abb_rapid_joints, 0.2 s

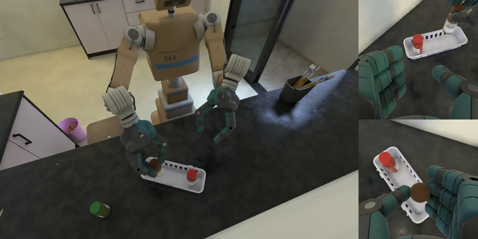R joints 55 37 85 -136 101 -92, 726 -306 1024, 53 19 -83, 33 -95 -1, 28, tips 0 -27 178, 43 27 183, 14 27 183, -14 27 183, -43 27 183. L joints 62 0 88 -150 100 -104, 691 -58 1058, 46 -54 -71, -76 -65 0, 56, tips 0 43 180, 43 -40 183, 14 -40 183, -14 -40 183, -43 -40 183. Torso joints 423. Camera 993 -283 1615, -58 18 -80, 33 94 -3
T_ROB_R: MoveAbsJ [54.6,36.8,85.1,-135.9,100.6,-91.8], vmax, fine, tool0;
T_ROB_R: g_MoveTo 28.0;
T_ROB_R: Set_thumb [0.0,-26.9,178.3];
T_ROB_R: Set_index [42.7,26.9,183.1];
T_ROB_R: Set_middle [14.2,27.0,183.2];
T_ROB_R: Set_ring [-14.2,27.0,183.2];
T_ROB_R: Set_little [-42.7,26.9,183.1];
T_ROB_L: MoveAbsJ [62.5,0.4,87.6,-150.0,99.6,-104.2], vmax, fine, tool0;
T_ROB_L: g_MoveTo 56.4;
T_ROB_L: Set_thumb [0.0,42.6,179.8];
T_ROB_L: Set_index [42.7,-39.5,183.4];
T_ROB_L: Set_middle [14.2,-39.5,183.4];
T_ROB_L: Set_ring [-14.2,-39.5,183.4];
T_ROB_L: Set_little [-42.7,-39.5,183.4];
Set_torso [423.5];

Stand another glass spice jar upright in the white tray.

T_ROB_R: MoveAbsJ [56.7,30.8,83.8,-141.8,100.9,-91.4], vmax, fine, tool0;
T_ROB_R: g_MoveTo 13.3;
T_ROB_R: Set_thumb [0.0,-4.0,169.6];
T_ROB_R: Set_index [42.7,15.3,180.2];
T_ROB_R: Set_middle [14.2,14.5,179.2];
T_ROB_R: Set_ring [-14.2,14.5,179.2];
T_ROB_R: Set_little [-42.7,15.3,180.1];
T_ROB_L: g_MoveTo 57.1;
T_ROB_L: Set_thumb [0.0,43.0,179.8];
T_ROB_L: Set_index [42.7,-39.1,183.3];
T_ROB_L: Set_middle [14.2,-39.1,183.3];
T_ROB_L: Set_ring [-14.2,-39.9,183.3];
T_ROB_L: Set_little [-42.7,-39.1,183.3];
